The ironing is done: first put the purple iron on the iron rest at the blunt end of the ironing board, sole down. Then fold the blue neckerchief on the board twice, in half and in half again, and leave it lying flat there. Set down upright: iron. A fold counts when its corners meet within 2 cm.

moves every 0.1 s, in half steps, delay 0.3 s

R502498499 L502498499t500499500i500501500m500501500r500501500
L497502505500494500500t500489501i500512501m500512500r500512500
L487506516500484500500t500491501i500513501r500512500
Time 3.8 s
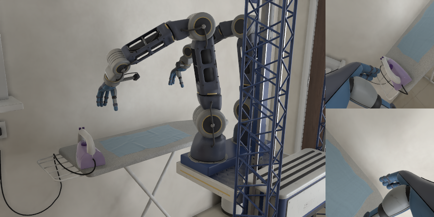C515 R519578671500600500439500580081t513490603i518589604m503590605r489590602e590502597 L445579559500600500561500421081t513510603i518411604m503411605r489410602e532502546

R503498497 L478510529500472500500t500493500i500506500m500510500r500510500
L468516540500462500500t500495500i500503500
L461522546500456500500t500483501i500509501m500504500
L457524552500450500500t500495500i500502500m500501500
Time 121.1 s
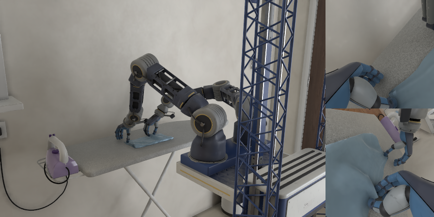C515 R483654686494600503411496454013t513529602i517554604m503556604r489554602e583588678 L446653663493599507566510426046t513490605i517431606m503431605r490431602e480544591

R497500497t500502500i500499500m500498500r500498500
R497500497t500502500
Rt500502500i500499501m500498500r500498500
Rt500503500m500498500
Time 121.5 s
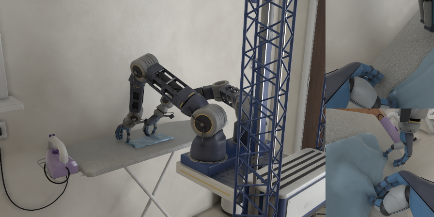C515 R482654685494600503411496454008t513532602i517551603m503554604r489552602e583588678 L446653663493599508566510426046t513490605i517431606m503431605r490431602e480544591

Rr500498500
Rt500503499i500499500m500498500r500498500
R502498499t500503499i500498500m500498500r500497500
R502494499m500498500
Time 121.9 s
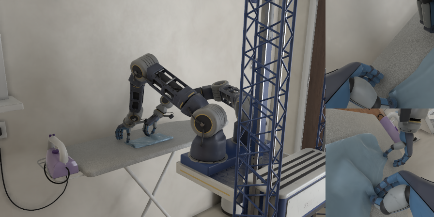C515 R482654685494600503411496454004t514534602i517548604m503551604r489550602e582588678 L446653663493599508566510426046t513490605i517431606m503431605r490431602e480544591

R502490499m500498500
R502488499t500503499i500498499r500499500
Ri500497499
Rt500503499m500499500r500499500
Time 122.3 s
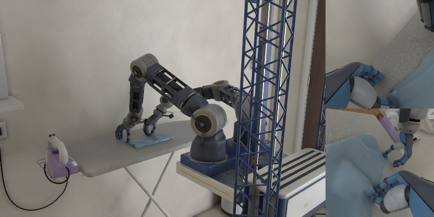C515 R482653685494600503411496454000t513535602i517548604m503549604r489547602e582588678 L446653663493599508566510426046t513490605i517431606m503431605r490431602e480544591

hold
hold
R502494496t500504499
R503488495
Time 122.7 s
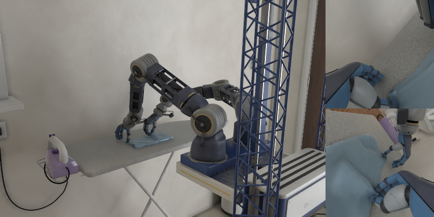C515 R482652685494600503411496454000t513536602i517548604m503547604r489546602e583587678 L446653663493599508566510426046t513490605i517431606m503431605r490431602e480544591

R504482492m500499500r500499500
R505480488i500496499
R507480486
R507482486r500499500
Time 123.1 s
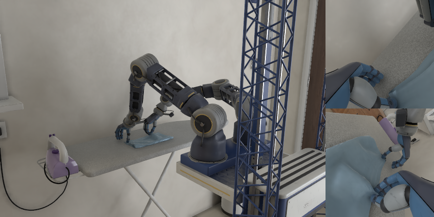C515 R482650684494600503411496454000t513536602i517548604m503547604r489545602e583586678 L446653663493599508566510426046t513490605i517431606m503431605r490431602e480544591

R504486489t500504499m500499500
R502488490
hold
Rt501505499i500495499
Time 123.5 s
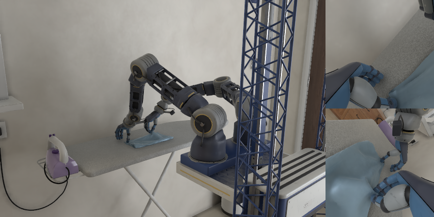C515 R483647682494600503411496454000t513536602i517548604m503546604r489544602e585582678 L446653663493599508566510426046t513490605i517431606m503431605r490431602e480544591

Rr500499500
Ri500494498
Rt500506498m500498500r500498500
R502500499
R500504503
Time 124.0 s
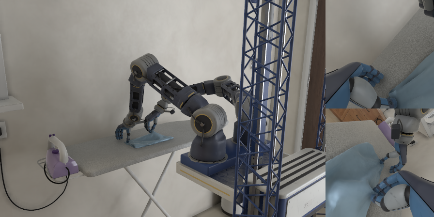C515 R483646681494600503411496454000t513537603i518548605m503545604r489543602e585581678 L446653663493599508566510426046t513490605i517431606m503431605r490431602e480544591

R498508507i499493498
R498512510
R498516510
R496518508t501507498r500499500
R498516507m500499500
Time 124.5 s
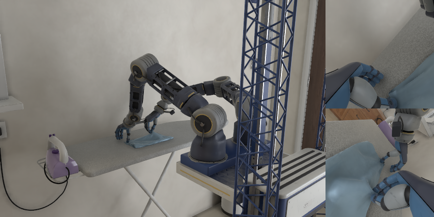C515 R483648682494600503411496454000t513537603i518548605m503544604r489542602e584583678 L446653663493599508566510426046t513490605i517431606m503431605r490431602e480544591

R501510504i500493498
R501506502 Lt500502500
R499502498t500501499i500496498m500502500r500504501
R497498497t500492500i500503499m500508500r500510501
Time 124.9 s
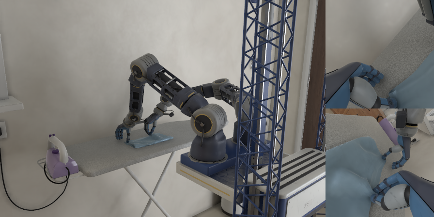C515 R482652685494600503411496454000t513537603i517548605m503544604r489541602e583586678 L446653663493599508566510426046t513490605i517431606m503431605r490431602e480544591

R498496494t500488501i500507500m500511501r500510500
R498492494t500487502r500509499
R499482496t500493501r500506500
R504472502498500501500e508498501
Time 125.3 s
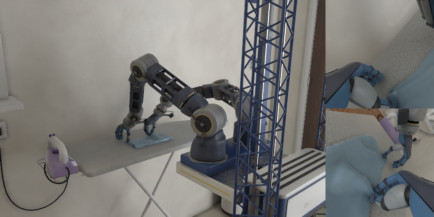C515 R482652685494600503411496454003t513533603i517549605m503548604r489547603e582586678 L446653663493599508566510426046t513490604i517431606m503431605r490431602e480544591

R517468514494500505500
R529470525491500508500t500501500i500499500m500499500r500499500
R534478531491500511500r500499500
R537488532491498511500i500498500
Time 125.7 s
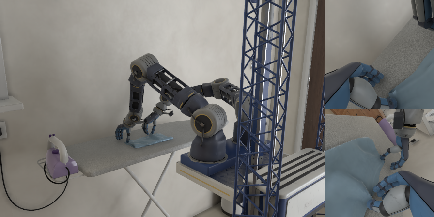C515 R482649684494600503411496454018t513524605i518555605m503555605r489554602e583585678 L446653663493599508566510426046t513490604i517431606m503431605r490431602e480544591

R537496532491498508500i500499500m500499500
R530502527492500506500t500501500i500499500r500499500
R521508519495500504500
R512508508497500503500
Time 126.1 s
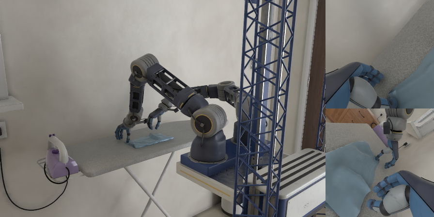C515 R488645691487599496412486454016t513525605i518554606m503554605r489554602e591589679 L446653663493599508566510426046t513490604i517431606m503431605r490431602e480544591

R505504503
hold
hold
R498502491505498496500t500498500i500502500m500502500r500502500
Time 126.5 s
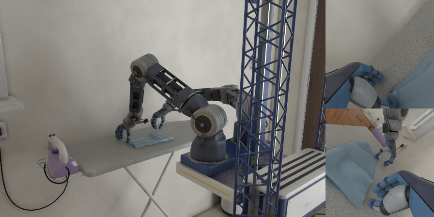C515 R493646695483598491413481455015t513526605i517553606m503553605r489553602e595594679 L446653663493599508566510426046t513490604i517431606m503431605r490431602e480544591

R496506485509496492500t500490500i500510500m500510500r500510500
R493510482514494488500
R493516482515492487500
R494518484512492490500
